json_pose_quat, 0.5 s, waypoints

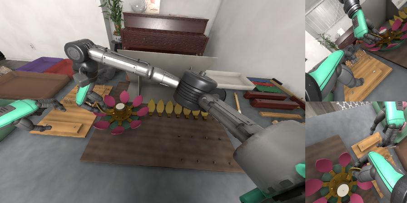R 492 72 99, 2 -44 -90, -7 90 -44, 0, tips 15 40 124, 22 52 125, 5 53 125, -10 43 56, -22 41 51. L 491 239 96, 33 -26 -91, -71 57 -42, 58, tips 15 -10 124, 24 -84 125, 6 -83 126, -10 -41 66, -21 -39 60. Base. Camera 173 -27 429, 67 -25 -70, -29 -95 6
{"right": {"position": [0.492, 0.072, 0.099], "rotation": [0.000, 0.038, -0.974, 0.224], "gripper": 0.000, "thumb": [0.015, 0.040, 0.124], "index": [0.022, 0.052, 0.125], "middle": [0.005, 0.053, 0.125], "ring": [-0.010, 0.043, 0.056], "little": [-0.022, 0.041, 0.051]}, "left": {"position": [0.491, 0.239, 0.096], "rotation": [0.094, -0.423, 0.880, -0.194], "gripper": 0.058, "thumb": [0.015, -0.010, 0.124], "index": [0.024, -0.084, 0.125], "middle": [0.006, -0.083, 0.126], "ring": [-0.010, -0.041, 0.066], "little": [-0.021, -0.039, 0.060]}, "base": [0.000, 0.000, 0.000]}

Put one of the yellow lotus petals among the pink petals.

{"right": {"position": [0.493, 0.070, 0.098], "rotation": [0.000, 0.038, -0.974, 0.223], "thumb": [0.018, 0.072, 0.107], "index": [0.019, 0.033, 0.116], "middle": [0.004, 0.036, 0.115], "ring": [-0.010, 0.043, 0.055]}, "left": {"position": [0.491, 0.239, 0.097], "rotation": [0.094, -0.421, 0.881, -0.195], "gripper": 0.059, "thumb": [0.016, -0.010, 0.124], "index": [0.024, -0.085, 0.125], "middle": [0.006, -0.084, 0.126], "little": [-0.022, -0.040, 0.059]}}
